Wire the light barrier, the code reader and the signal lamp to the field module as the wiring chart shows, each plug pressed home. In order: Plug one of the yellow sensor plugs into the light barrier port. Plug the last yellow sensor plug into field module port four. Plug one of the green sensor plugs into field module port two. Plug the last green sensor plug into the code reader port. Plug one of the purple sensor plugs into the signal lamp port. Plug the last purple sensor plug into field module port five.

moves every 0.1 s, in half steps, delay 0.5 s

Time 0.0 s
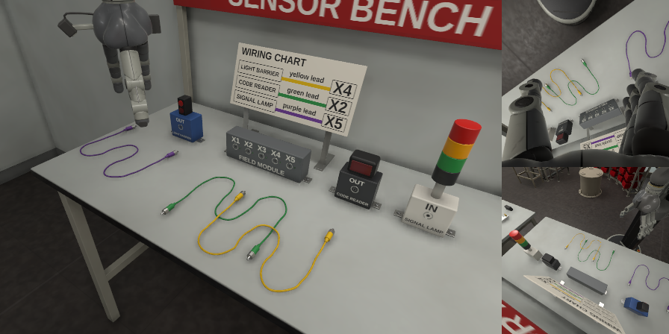C535 R440566405500600500464500593152t500408676i530590678m500590678r470590678e378465336

hold
B503500498
B512500493
B523500485
B534499478
R504502500 B544499472
R503500498 B552499468
B558498463
B562498460
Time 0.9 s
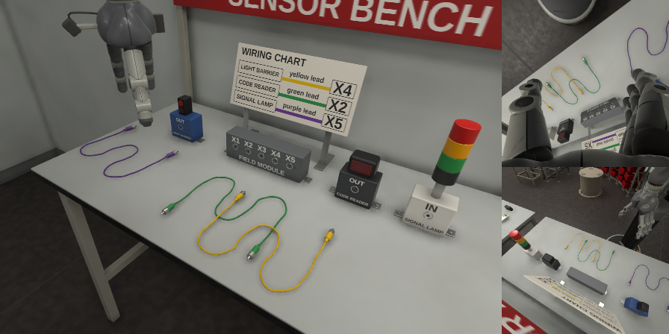C535 R446565405500600500466500594152t500408676i530590678m500590678r470590678e383465337

B564498460
B564498460
B562498461
B557498464
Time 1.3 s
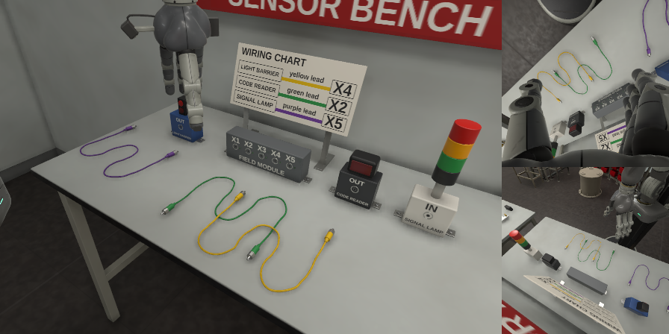C535 R476566401500600500475500597152t500408676i530590678m500590678r470590678e406465339

B551498468
B542499474
B532499481
B521499487
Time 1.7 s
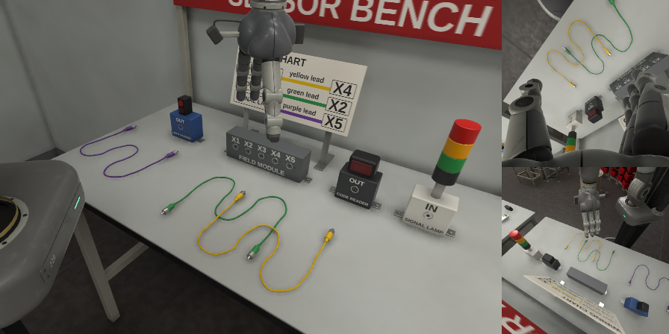C535 R513566392500600500487500599152t500408676i530590678m500590678r470590678e436465340

R496498500 B510499494
hold
hold
R498500501
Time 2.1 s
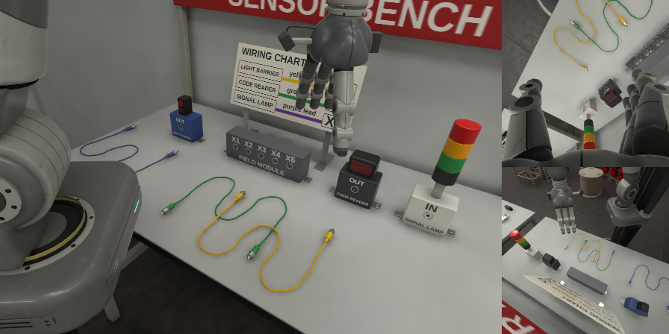C535 R537566383500600500496500600152t500408676i530590678m500590678r470590678e456465338

hold
hold
hold
Ri500501499r500501499 B500500500
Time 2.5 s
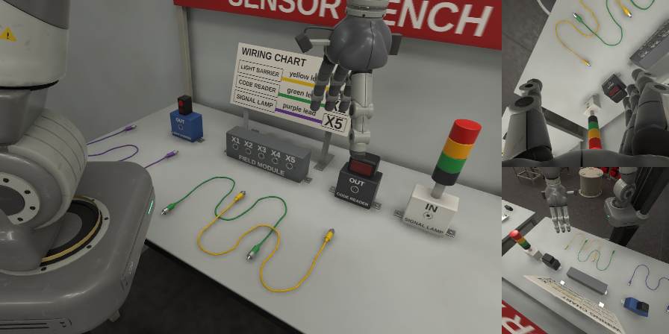C535 R540566382500600500497500600152t500408676i530590678m500590678r470590678e458465337

Ri500509496r500509496
Ri500517491r500517491
Ri500524487r500524487
Ri500519488r500519488
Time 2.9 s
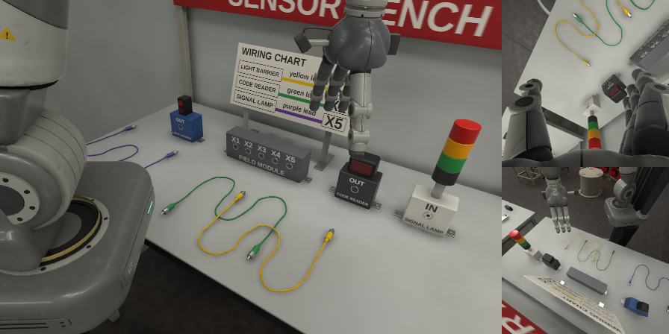C535 R540566382500600500497500600152t500408676i530590678m500590678r470590678e458465337

Ri500516489r500516489
Ri500512490r500512490
Ri500508493r500508493
Ri500505496r500505496
R498502501500498500500t500507500m500494500
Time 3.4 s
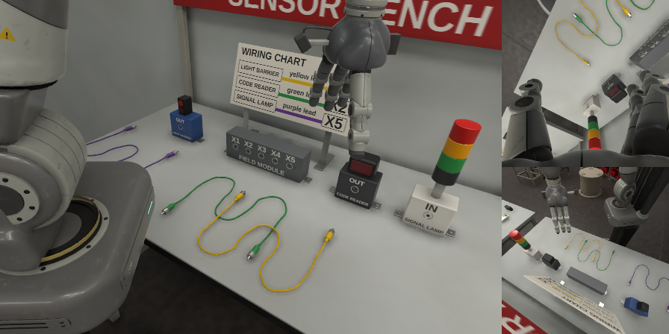C535 R540566382500600500497500600152t500408676i530605671m500590678r470605671e458465337

R495506503500492500500t500512500m500488500
R487514510501484497500t500511500m500489500
R474526519501476497500t500510499m500490499
R460538527501472497500t500508499m500490499
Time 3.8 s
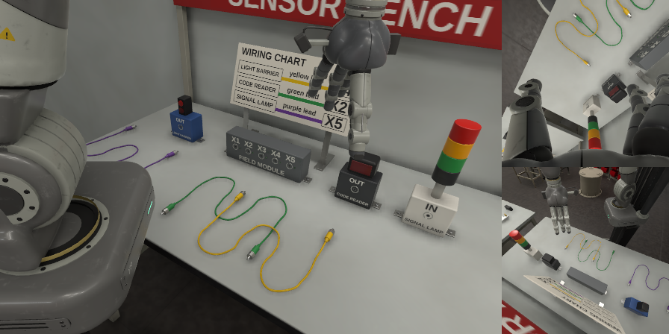C535 R540566382500600500497500600152t500407676i530622659m500590678r470622659e458465337

R452552536501472497500t500507500m500489500
R443562541501472497500t500506500m500488500
R435568548502472499500t500507500m500487500
R432572550502472499500t500507500m500488500
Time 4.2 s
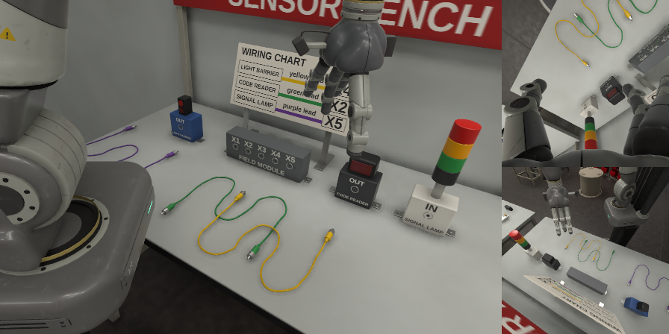C535 R538568384501600500488500599137t500418676i530624657m500578679r470625657e457464338

R434574549503472498500t500508500m500488500
R434576546503474498500t500508499m500488500
R433576547503474498500t500509500m500488497
R434578549503474498500t500509499m500488491
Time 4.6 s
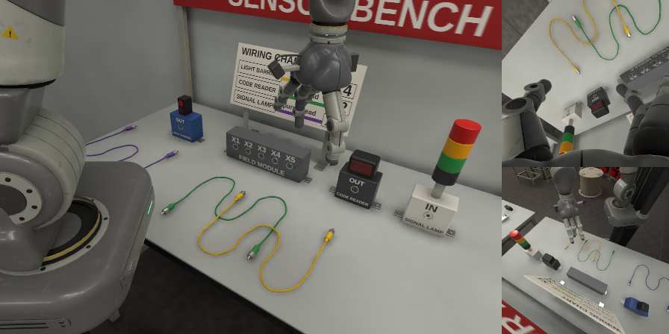C535 R528579391502600501469500595118t500426676i530624657m500567678r470624657e456464339

R435578548503472498500t500510500m500487485
R439576543503472498500t500510500m500488485
R447572537503472498500t500510500m500489490
R456564532503472498500t500511496m500490496
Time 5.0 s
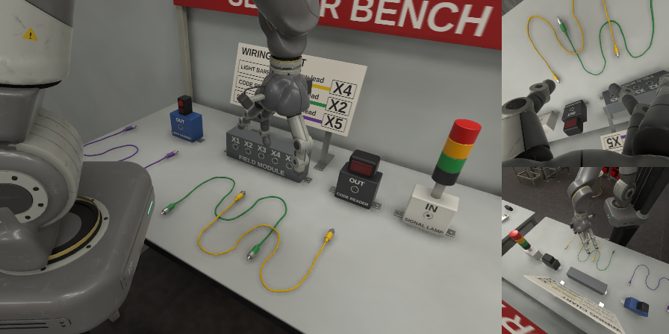C535 R514595402503600502450499587096t500433676i530624657m500553678r470624657e459466343

R467554523503472498500t500512490m500494499
R478540515502476499500t500512486m500495500
R491526508503484501500t500512485m500496500
R497514502503490501500t500511490
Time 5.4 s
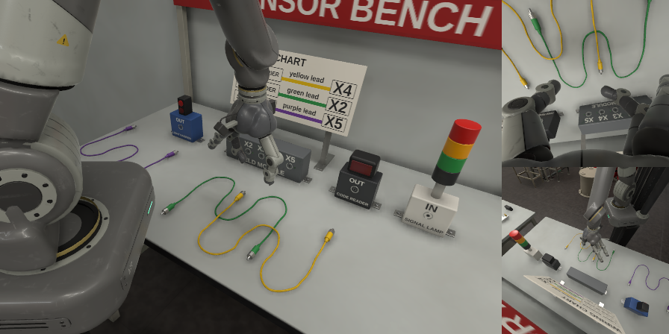C535 R498615414503600505431499572066t500445676i530624657m500534662r470624657e468471354

R500506500502494499500t500508495
Rt500506499
Rt500505500
hold
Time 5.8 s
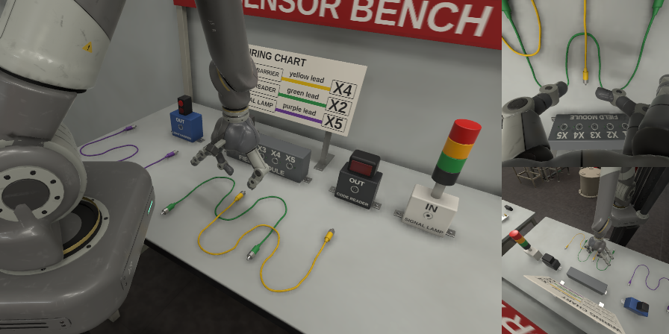C535 R491626418503600506418499558043t500460666i530624657m500526660r470624657e472476361

Rt500505499i500499501m500497498r500499501
Rt500501500i500501500m500499500r500501500
Rt500501500i500499501m500496499r500499501
Ri500500499m500501501r500500499
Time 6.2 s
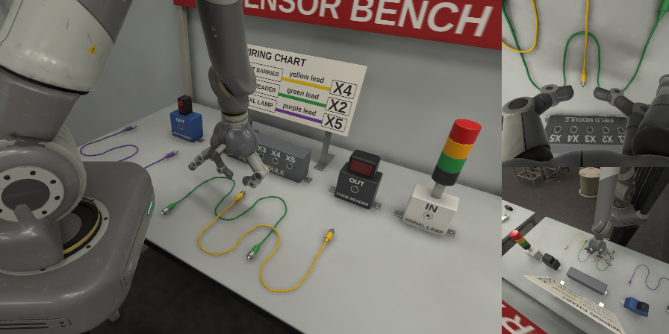C535 R491627419503600507416499555031t500469657i530624657m500524660r470624657e473476361

R500504500t500501500
R500514500i500504497r500504497
R502528499
R502540499t500501500i500505496r500505496
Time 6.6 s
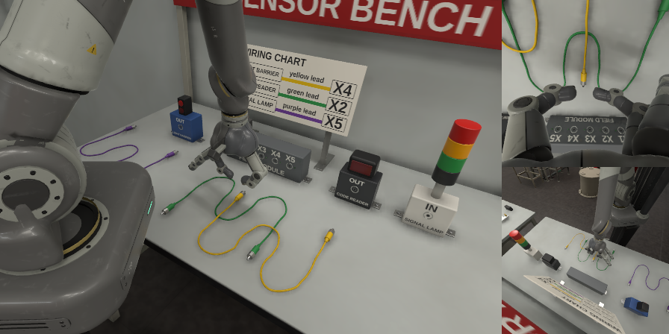C535 R491627419503600507416499555025t500473657i530624657m500522659r470624657e473476361

R501544497i500501499r500501499
R500538500
R500530500500502500500
R500528500i500502498r500502498
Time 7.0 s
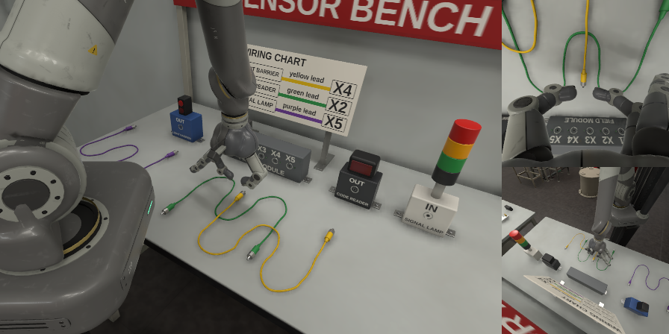C535 R491628419503600507416498555026t500474658i530621661m500523660r470621661e473477362

R502526499
R500520500
R499514498
Ri500503497
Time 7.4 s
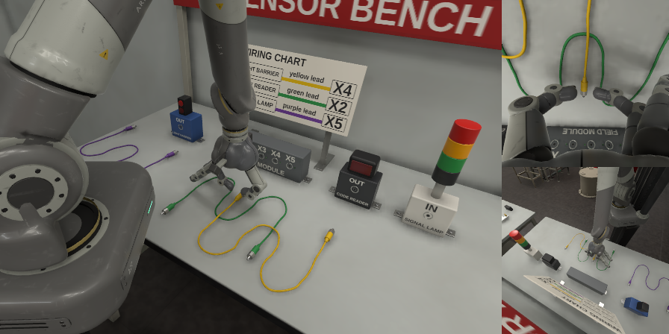C535 R492637419503600507416498555025t500474658i530623658m500523660r470623658e477482368

Ri500503497
hold
Ri500504496
Rt500500501
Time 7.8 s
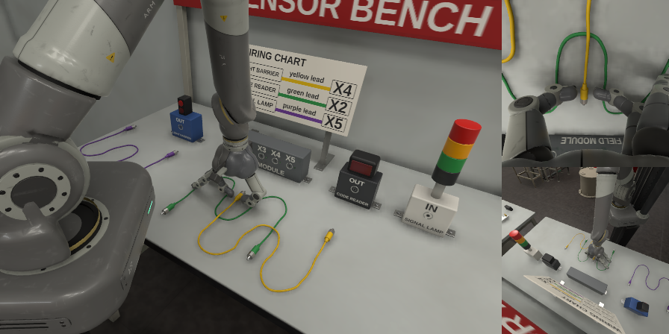C535 R492643419503600507417498555025t500475658i530623659m500523660r470622659e479485372

Ri500504496
Ri500503496
Ri500503496
Rt500504500i500501499m500495500r500502498
Ri500501499
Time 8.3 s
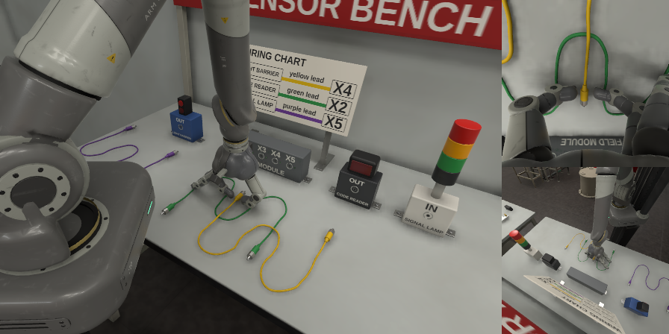C535 R492643419502600508417498555025t500475657i530624657m500523660r470622659e479485372

Rt500504500
Rt500504500i500500499m500495500
Rm500495500
Rt500503500m500495500
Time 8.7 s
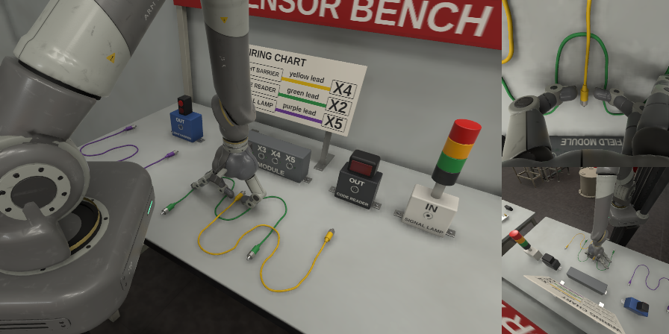C535 R492643419503600507417498555024t500475658i530624657m500523660r470622659e479485372

Rt500503500m500495500
Rt500504500m500495500
Rt500501499m500497498
Rt500507496i500499501m500488493r500500499
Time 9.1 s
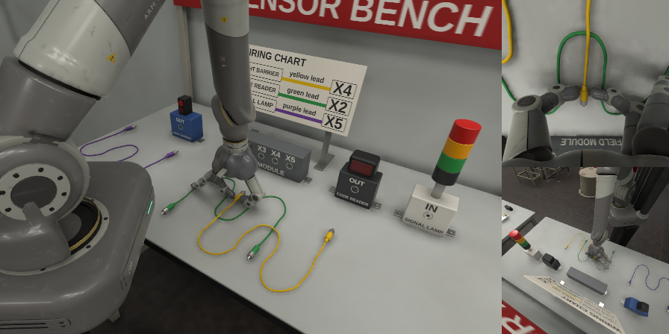C535 R492643419502600508417498555014t500479658i530623658m500517660r470622660e479485372

Rt500512493i500496504m500479487r500496503
Rt500514492i500492507m500477486r500493506
R502500499i500489509r500493505
R502492499i500490508r500493505
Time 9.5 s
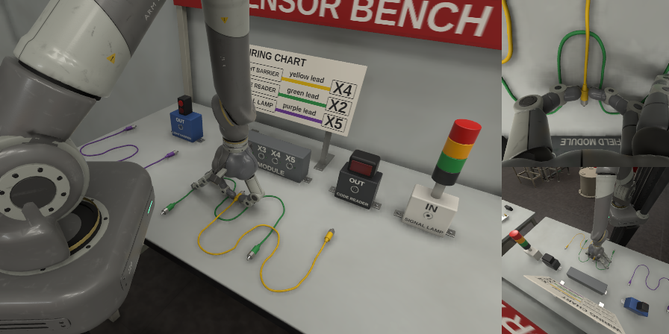C535 R491643419502600508417498555010t500481658i530622659m500515661r470622660e479485372

R502480499t500514493i500490508
R498464501i500490507m500478487r500493505
R491448508i500494504r500493504
R477436520
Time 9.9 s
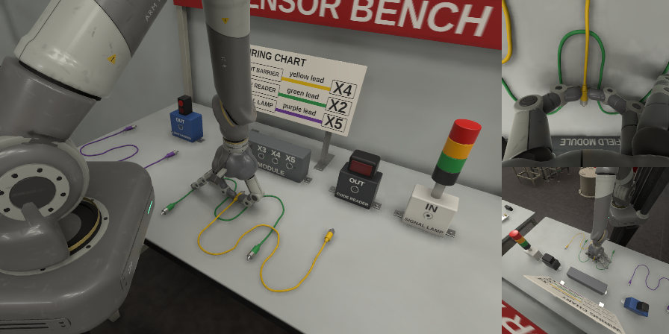C535 R491643419502600508417497555007t500482657i530622660m500513659r470616664e479485372

R460432534i500496503r500499500
R442438551i500495503r500497502
R429450565i500496502r500495503
R421464572i500500499r500495503
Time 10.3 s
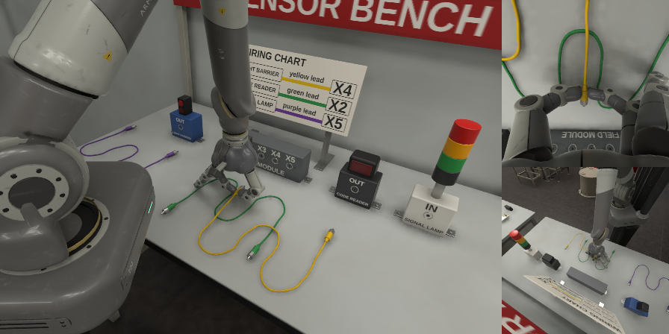C535 R491636419503600508417498555006t500483657i530609670m500513659r470607671e476481367

R419474576i500499500r500498501
R417482577i500496502
R418490578500500500500i500493503r500499500
R421498579
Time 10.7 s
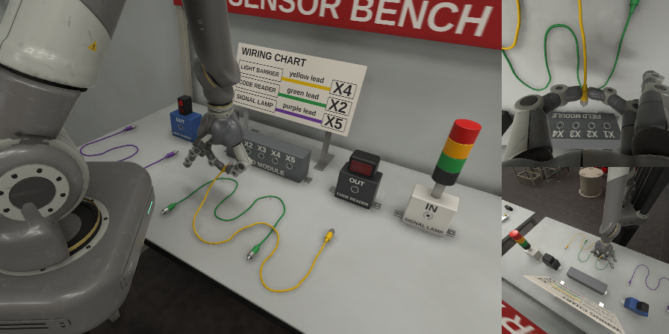C535 R479622430503600507417499555006t500483657i530604673m500513660r470603673e466475366

R422504581i500495502
R422510581i500496502r500498501
R424514582
R428522584r500497501e462546567
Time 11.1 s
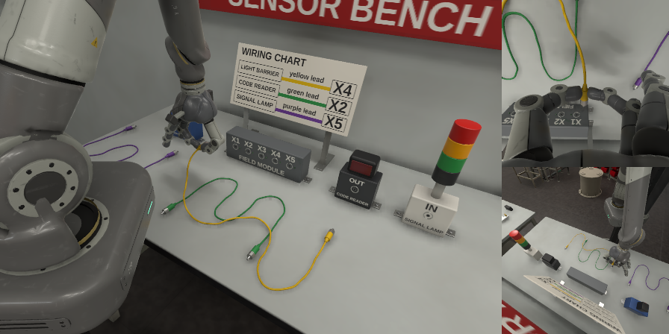C535 R461618447503600507417499556006t500483657i530601674m500513660r470600674e460477375

R437528584502500499500e462552567
R447532578
R463536565r500498500
R480536550
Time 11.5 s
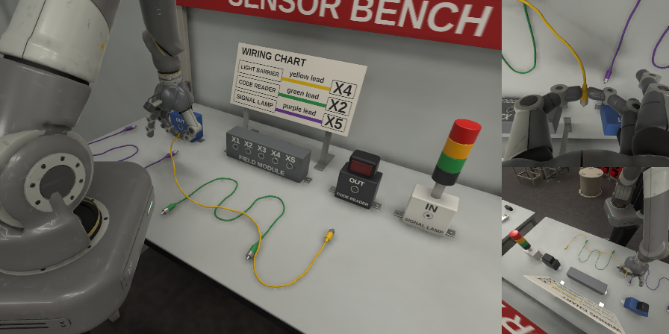C535 R446619463503600506417499556006t500483657i530596676m500513660r470598675e456482385

R494532538
R502524524
R504514511
R502504503
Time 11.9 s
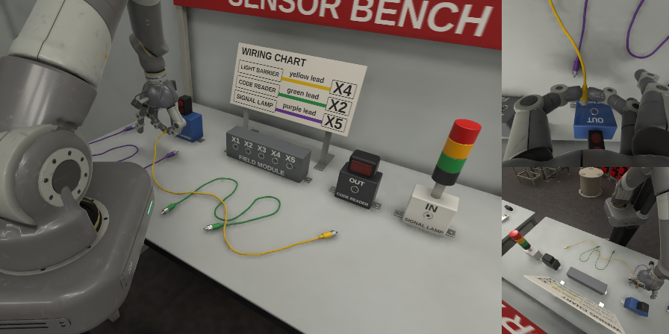C535 R432627483504600506417500556006t500483657i530594677m500513660r470595676e448497403

hold
hold
hold
R500500500
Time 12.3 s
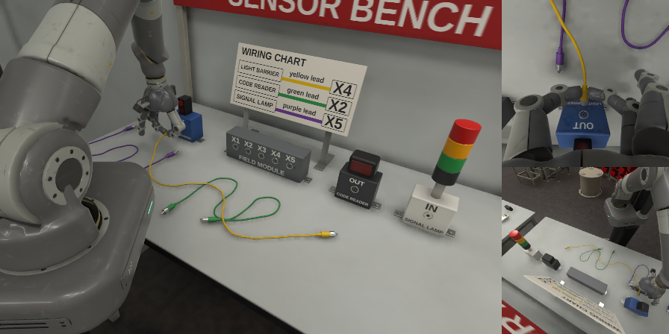C535 R432633489504600506417500556006t500483657i530594677m500513660r470594676e447504408

R500500500499500498500
hold
hold
R508498509
R514498520
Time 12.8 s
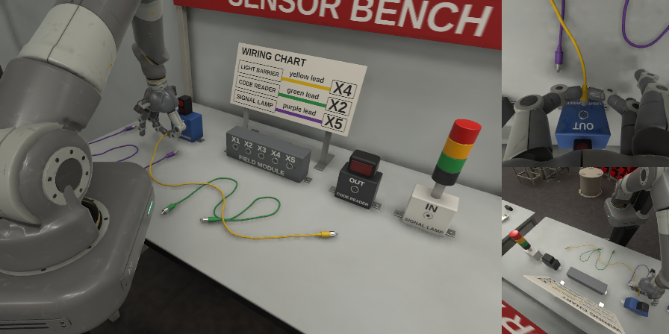C535 R432633489504600507417499556006t500483657i530594677m500513660r470594676e447503408

R515500522
R513500518
R510498513
R506498510
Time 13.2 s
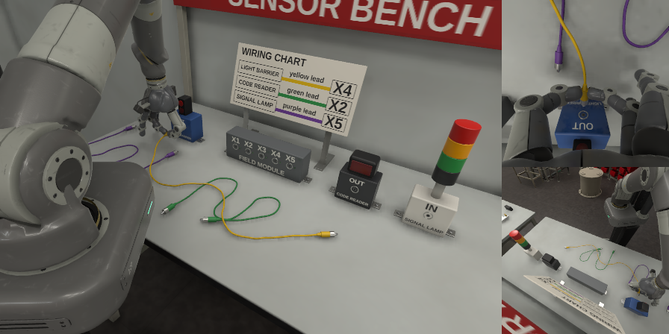C535 R432633490505600507417500556006t500483657i530594677m500513660r470594676e447504409

R506498510
R506498510
R509498511
R510498513
